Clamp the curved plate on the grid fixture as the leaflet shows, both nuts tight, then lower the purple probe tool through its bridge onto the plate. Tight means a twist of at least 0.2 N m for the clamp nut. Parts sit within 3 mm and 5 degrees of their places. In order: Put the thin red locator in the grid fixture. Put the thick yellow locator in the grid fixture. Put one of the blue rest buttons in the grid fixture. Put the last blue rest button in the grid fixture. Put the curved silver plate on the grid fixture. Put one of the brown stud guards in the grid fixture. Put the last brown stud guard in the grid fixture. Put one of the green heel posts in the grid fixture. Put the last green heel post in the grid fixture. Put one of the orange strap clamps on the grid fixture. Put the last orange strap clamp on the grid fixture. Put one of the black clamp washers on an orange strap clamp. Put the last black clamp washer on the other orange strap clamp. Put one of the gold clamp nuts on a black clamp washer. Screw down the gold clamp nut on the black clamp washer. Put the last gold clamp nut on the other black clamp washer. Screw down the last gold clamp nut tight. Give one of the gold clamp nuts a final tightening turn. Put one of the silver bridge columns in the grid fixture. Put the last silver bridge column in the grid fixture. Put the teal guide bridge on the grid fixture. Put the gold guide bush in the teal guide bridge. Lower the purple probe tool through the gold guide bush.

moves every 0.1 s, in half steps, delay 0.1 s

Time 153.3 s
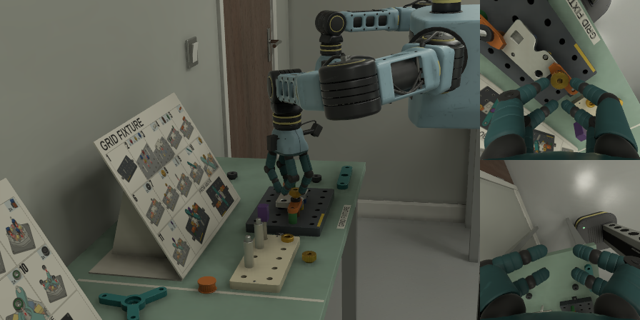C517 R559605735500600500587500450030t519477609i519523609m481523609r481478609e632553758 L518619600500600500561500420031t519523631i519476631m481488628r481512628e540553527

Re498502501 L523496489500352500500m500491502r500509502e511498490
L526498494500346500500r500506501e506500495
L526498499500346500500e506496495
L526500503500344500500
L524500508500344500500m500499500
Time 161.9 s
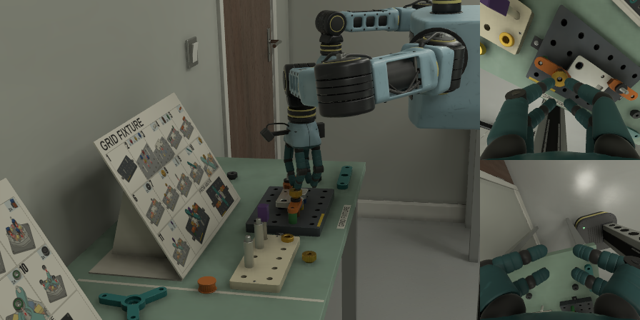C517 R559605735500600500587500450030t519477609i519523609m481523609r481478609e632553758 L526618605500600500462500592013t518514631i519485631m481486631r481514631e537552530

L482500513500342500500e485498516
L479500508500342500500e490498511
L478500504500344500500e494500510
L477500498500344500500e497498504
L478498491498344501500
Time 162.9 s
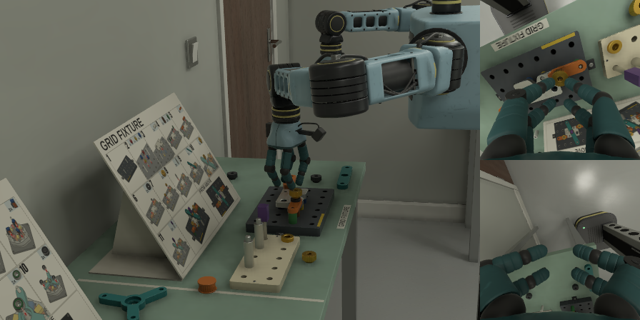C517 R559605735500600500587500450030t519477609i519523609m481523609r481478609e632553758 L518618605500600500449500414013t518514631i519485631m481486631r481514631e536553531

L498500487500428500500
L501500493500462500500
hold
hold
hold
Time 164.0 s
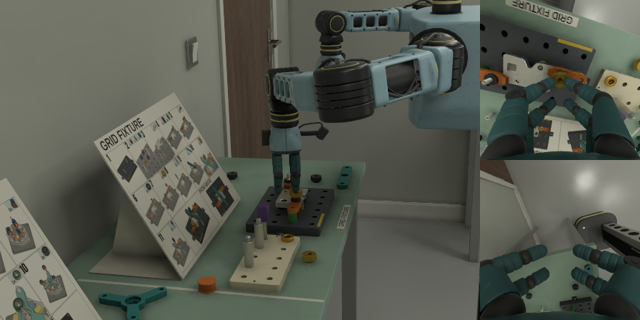C517 R559605735500600500587500450030t519477609i519523609m481523609r481478609e632553758 L517620603500600500498500400012t518514631i519485631m481486631r481514631e537554530

L503510510501564502500
L507510514501598502500
L510510517501626502500i500501500
L515510517500646500500e486498513
L519510515500654500500e490498511
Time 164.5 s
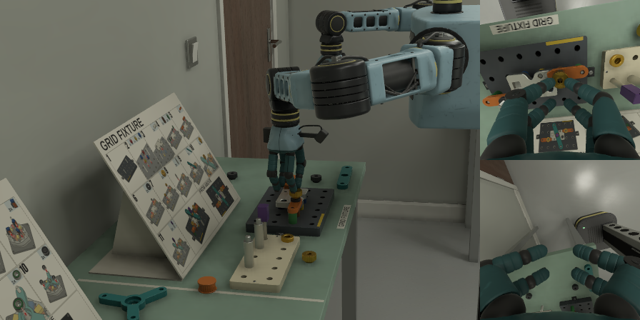C517 R559605735500600500587500450030t519477609i519523609m481523609r481478609e632553758 L518620605500600500451500413012t519514631i519485631m481486631r481514631e536554532

L523510511502658499500e494498505
L525510506503658501500t500501501e500502500
L527510500502658499500e505500497
L526510494502658499500e505502493
L523510489502658499500i500502500e511500490
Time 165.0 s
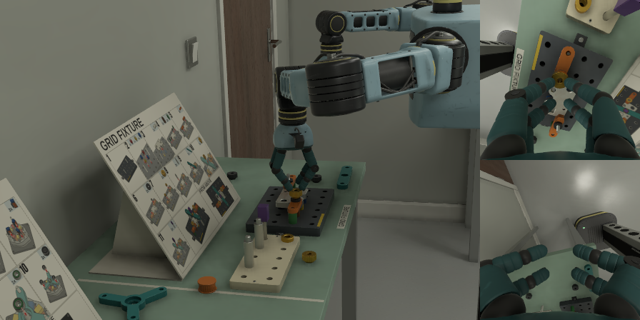C517 R559605736500600500587500450030t519477609i519523609m481523609r481478609e632553758 L522620608500600499400500503012t519513631i519485631m481486631r481514631e534553533

L522510485502658499500e514500482
L519510480502658499500t500502502e517500481
L515510475501658497500e519500480
L509510473501658497500e521500479
L502510472501658497500t499503501i500503499
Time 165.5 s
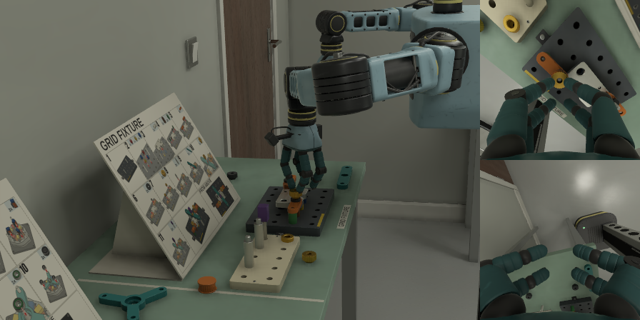C517 R559605735500600500587500450030t519477609i519523609m481523609r481478609e632553758 L526620605499600500458500591012t519513631i519485631m481486631r481514631e537552531

L498512472499658498500i500502500
L493512472499658498500t499504501
L489510477499658498500
L484510481498658496500e509498491
L480510485496656497500e501496497
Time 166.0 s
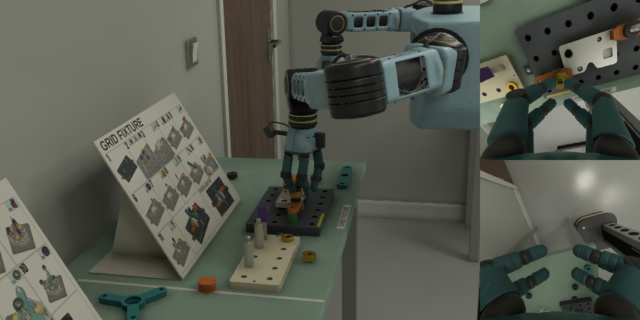C517 R559605735500600500587500450030t519477609i519523609m481523609r481478609e632553758 L525620600499600501563500578011t518514631i519487631m481486631r481514631e541552526

L477510489497658499500t501504501e498494501
L478510495497658499500e492496506
L478510500497658499500t501503502i500499501e486498513
L478510506498658501500e484498517
L480510510498652501500e482498518
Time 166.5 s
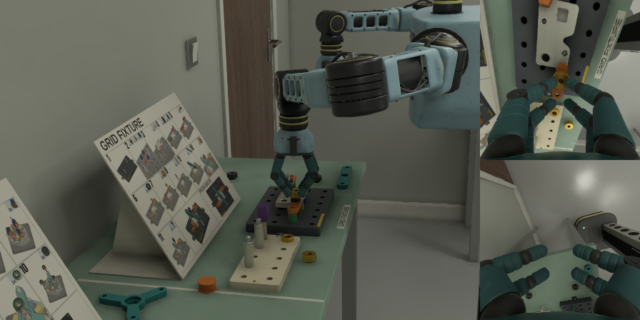C517 R559605735500600500587500450030t519477609i519523609m481523609r481478609e632553758 L521620599500600501598500478011t519515631i519488631m481486631r481514631e541551526

L486510511498630501500i500498501e483498515
L489506510498600501500
L494500505498562501500
L498492501t499502501i500497501
L502490495499490503500t499502501
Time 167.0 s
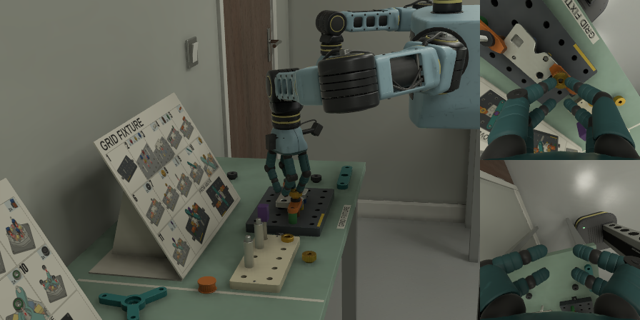C517 R559605736500600500587500450030t519477609i519523609m481523609r481478609e632553758 L518620601501600500549500413011t519515632i519487631m481486631r481514631e539550529

L506490490501452502500i500499500
L512492488501410502500t500499499
L518496487500376500500t500498498
L523500487500356500500t500498499e513500489
L524500490500346500500e511498490
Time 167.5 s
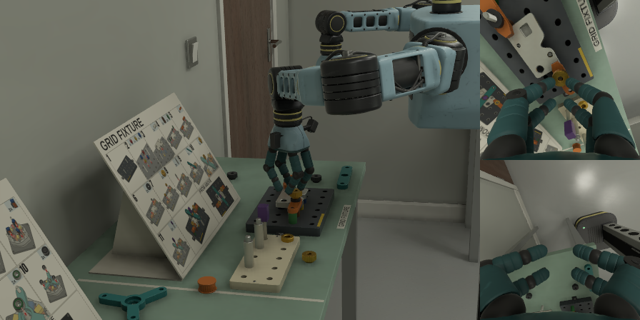C517 R559605735500600500587500450030t519477609i519523609m481523609r481478609e632553758 L519618599500600500577500436013t518515631i519485632m481486631r481514631e540551527

L526500494500344500500e508498494
L527500500500344500500
L525500506500344500500
L523500511500342500500
L519500515500342500500
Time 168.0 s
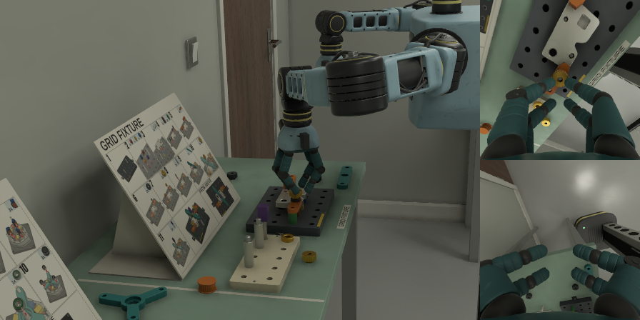C517 R559605735500600500587500450030t519477609i519523609m481523609r481478609e632553758 L524618599500600500592500539012t518514631i519486632m481486631r481514631e542551525

L516500519500342500500e485498514
L510500522500344500500e480494519
L507498523500344500500e479496521
L501500524500344500500e478498519
L495500522500342500500e480500519
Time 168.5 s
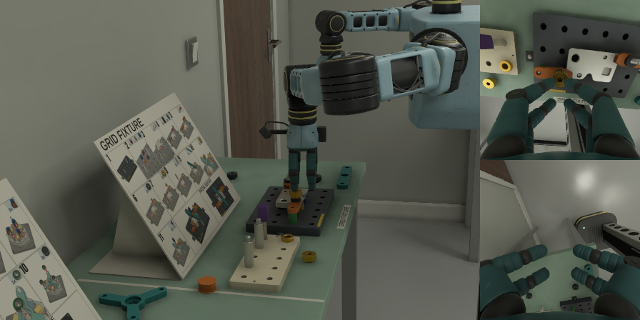C517 R559605735500600500587500450030t519477609i519523609m481523609r481478609e632553758 L526618603500600500506500600012t518514631i519486632m481486631r481514631e539551528

L490500520501342502500e482500522
L486500518500344500500e484500517
L482500513500344500500e486502518
L479498508500344500500e490500511
L479500501500342500500e495502507
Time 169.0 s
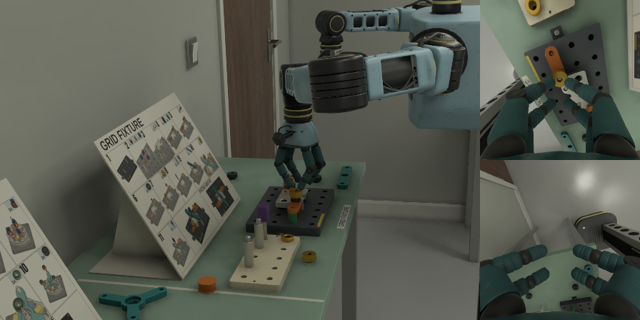C517 R559605735500600500587500450030t519477609i519523609m481523609r481478609e632553758 L524618607500600500413500549012t518514631i519486632m481486631r481514631e535551532

L479498497501342502500e498504501
L479500493501342502500e502504499
L479500488500344500500e504504494
L482500482500344500500e507504492
L486498480500348500500e510500489
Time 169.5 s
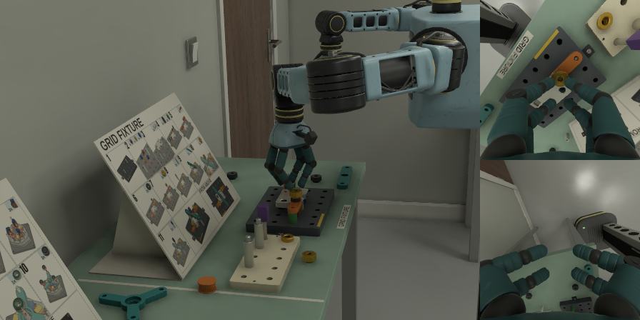C517 R559605735500600500587500450030t519477609i519523609m481523609r481478609e632553758 L519618607500600500418500443012t518514631i519486632m481486631r481514631e535552533

L492500479500364500500
L496500482500388500500
L498500487500428500500
L501500493500462500500
hold
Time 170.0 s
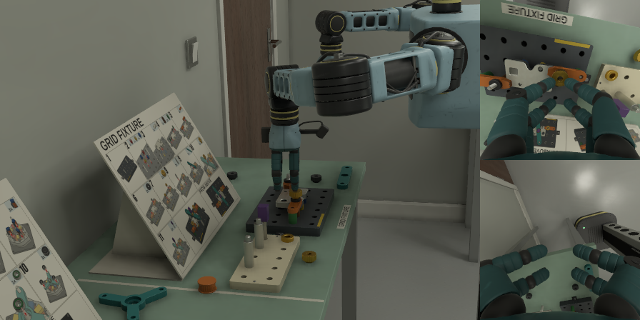C517 R559605735500600500587500450030t519477609i519523609m481523609r481478609e632553758 L517618603500600500493500400012t518514631i519486632m481486631r481514631e537552530

hold
hold
hold
L504506498
L504514498
L502516499500506500500
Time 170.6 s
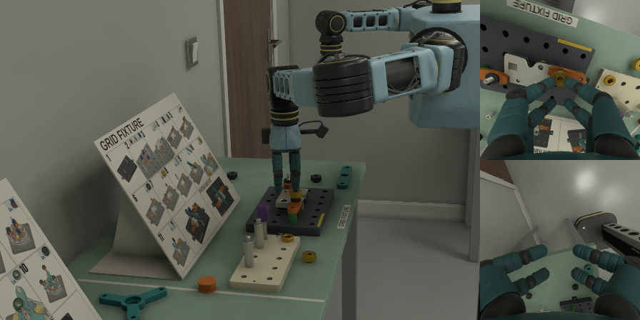C517 R559605735500600500587500450030t519477609i519523609m481523609r481478609e632553758 L517619603500600500499500400012t518514631i519486632m481486631r481514631e537552530

L501514502500516500500
L502510504500538500500
L504510509501564502500
Re498502501 L506510513501598502500e490498511
L510510517501626502500e487498515
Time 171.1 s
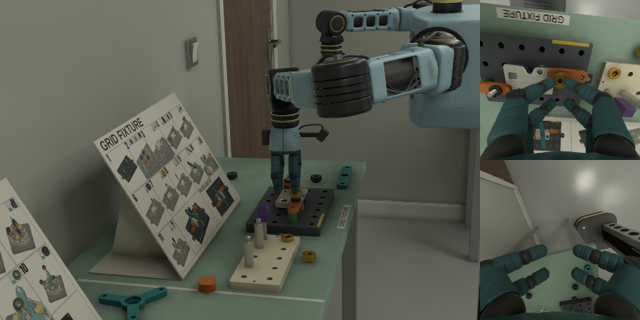C517 R559605735500600500587500450030t519477609i519523609m481523609r481478609e632553758 L518620604500600500476500403012t519514631i519486631m481486631r481514631e536553531

L515510517500646500500e488498512
L520510515500654500500i500501500e490500511
L523510511502656499500e495498504
L525510506502658499500e498498501
L527510500502658499500e502500499
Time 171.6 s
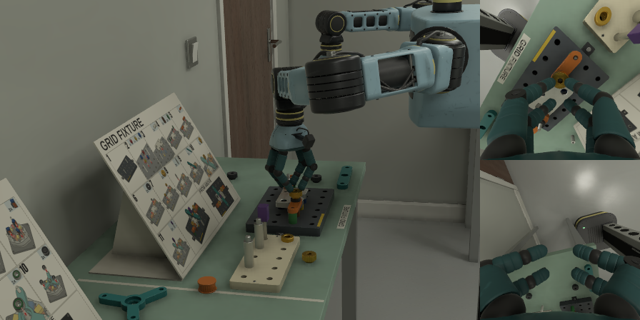C517 R559605735500600500587500450030t519477609i519523609m481523609r481478609e632553758 L521620607500600499405500470012t519514631i519486631m481486631r481514631e534552534

L526510494502658499500e506500490
L525510488502658499500e511502486
L523510484502658499500t500501501e515502484
L519510480502658499500e517502481
L516510477501658497500e518500478
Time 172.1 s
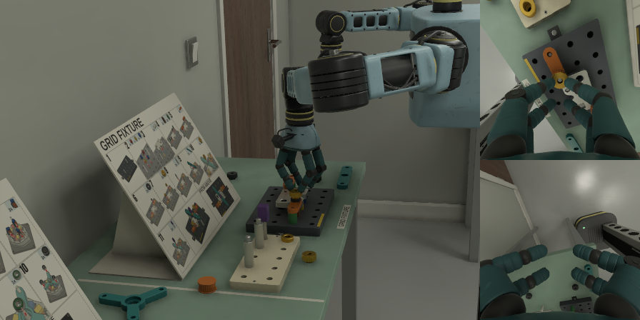C517 R559605736500600500587500450030t519477609i519523609m481523609r481478609e632553758 L525620606499600499431500572012t519514631i519485631m481486631r481514631e535551532

L509510473501658497500
L505510473501658497500
L498510472499658498500
L492510475499658498500i500502500
L487510477499656498500t499502502
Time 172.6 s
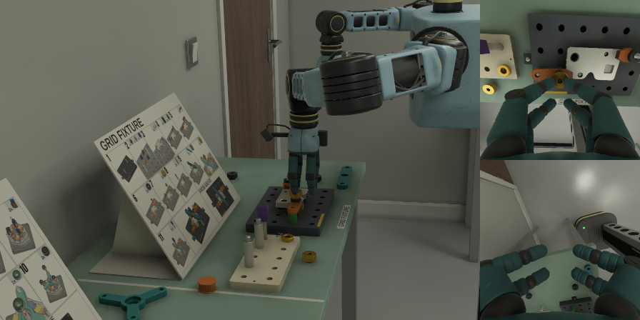C517 R559605735500600500587500450030t519477609i519523609m481523609r481478609e632553758 L526620601499600500534500594012t519513631i519485631m481486631r481514631e539551528

Re500502500 L483510479498656496500e509498491
L480510485499656498500e504496498
L477510489497658499500e498494501
L475510494497658499500t500503501e492498506
L475510499497658499500e487498511
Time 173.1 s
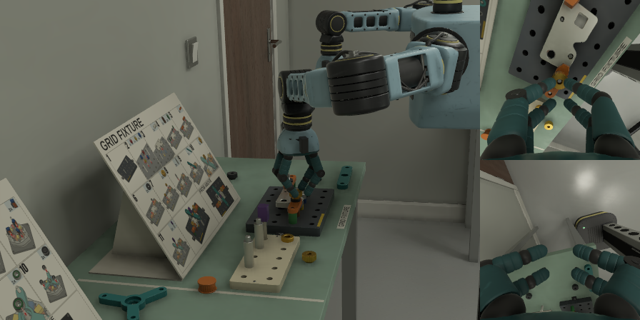C517 R559605735500600500587500450030t519477609i519523609m481523609r481478609e632553758 L523620599500600501599500512010t518513631i519486631m481486631r481514631e542551525

L478510504498658501500t500503501e483496519
L479510508498654501500t500503501
L485508510499630503500
L488506508499600503500
L494498505499562503500i500499501
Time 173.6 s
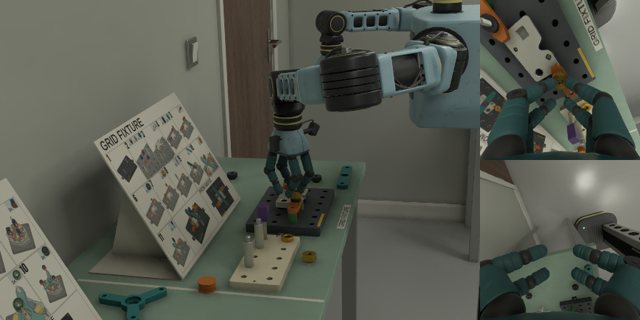C517 R559605736500600500587500450030t519477609i519523609m481523609r481478609e632553758 L519620600501600501561500421011t518514631i519488631m481486631r481514631e540550528

L498490501498530501500
L502488495498490501500i500498501
L506490490498452501500i500499500
L512494488499408503500t500499499
L518496487501376502500t500498499e513500489
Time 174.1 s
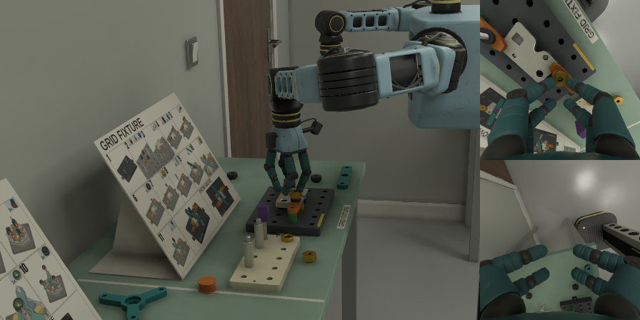C517 R559605735500600500587500450030t519477609i519523609m481523609r481478609e632553758 L518619600500600500558499418014t518516632i519486632m481486631r481514631e539550528

L523498487500356500500e513500489
L523500489500346500500e511500490
L524500495500344500500e506502495
L525500501500342500500e503502496
L525500506500344500500e497502504
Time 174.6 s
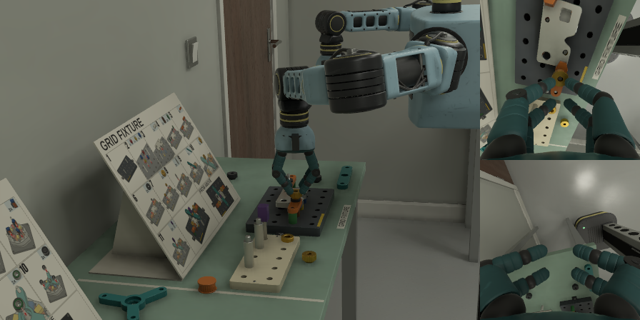C517 R559605735500600500587500450030t519477609i519523609m481523609r481478609e632553758 L522618598500600500600500507012t518514631i519486631m481486631r481514631e542550526

L523500511500344500500e494500505
L520500515500344500500e489498510
L516500519500342500500
L510500522500342500500
L507500523500342500500
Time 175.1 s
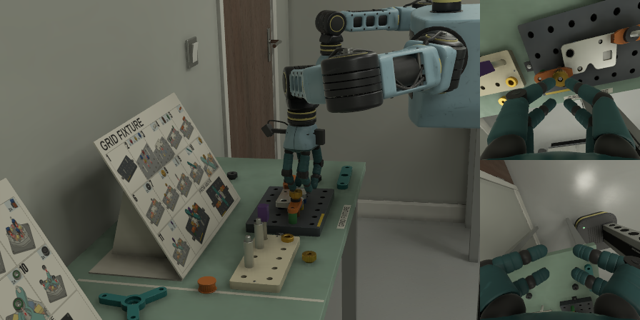C517 R559605735500600500587500450030t519477609i519523609m481523609r481478609e632553758 L526618601500600500538500593012t518514631i519486631m481486631r481514631e540550527

L501500524501342502500e480500523
L495500522501346502500e481494520
L493500519500364500500e483496519
L494498514500388500500
L495500507500428500500
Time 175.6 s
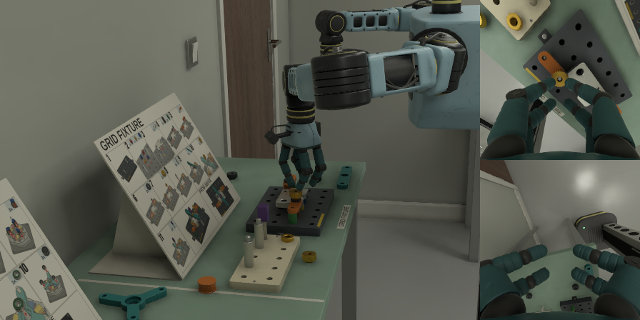C517 R559605735500600500587500450030t519477609i519523609m481523609r481478609e632553758 L526619606500600500438500578012t518514631i519486631m481486631r481514631e536550531

L497500504500462500500
hold
hold
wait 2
L503506496
L503514496
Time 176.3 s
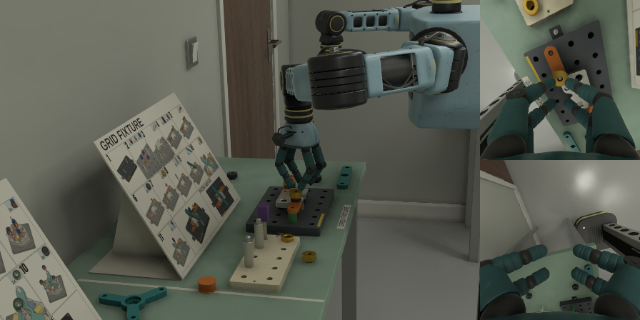C517 R559605735500600500587500450030t519477609i519523609m481523609r481478609e632553758 L525619607500600500421500561012t518514631i519486631m481486631r481514631e535550532

L504516498500506500500
L504514498501516502500
L506510495500538500500
L509510491500562500500
L511510486501592497500
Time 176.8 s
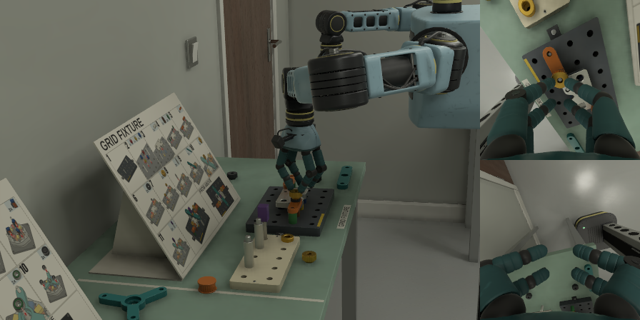C517 R559605735500600500587500450030t519477609i519523609m481523609r481478609e632553758 L525620606499600500426500567012t519514631i519486631m481486631r481514631e535550532

L511510481501614497500
L509510478501628497500e516500483
L506510475501634497500t500501501i500501500e518500482
L501510475499636498500e516498483
L498510477499636498500e515498484
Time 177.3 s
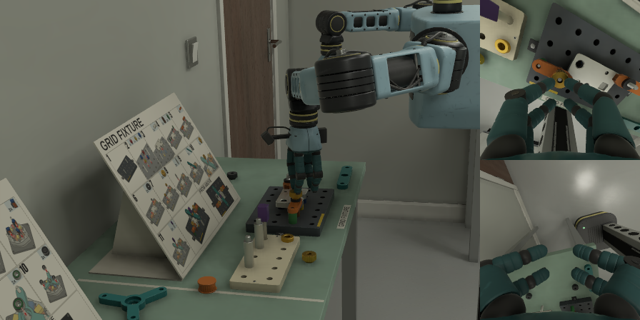C517 R559605735500600500587500450030t519477609i519523609m481523609r481478609e632553758 L527620603499600500493500600012t519513630i519485631m481486631r481514631e538550529

L491510478499636498500
L488510479499636498500
L485510483499636498500
L484510485499634498500t500502502i500501501
L484508490499616498500
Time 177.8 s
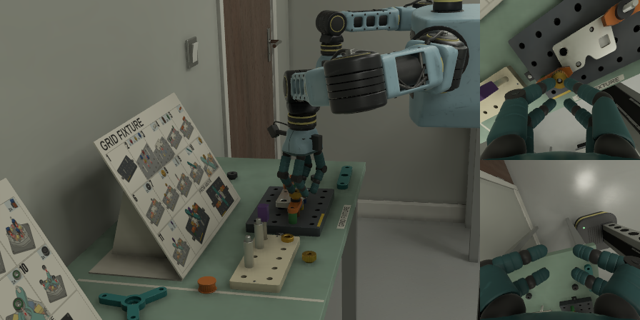C517 R559605735500600500587500450030t519477609i519523609m481523609r481478609e632553758 L525620599499600500577501563011t519513631i519486631m481486631r481514631e541550526

L488506493497592499500t500503502
L491498495497560499500
L496490497497532499500
L499482498497514499500t500503501
L503476496t500502500
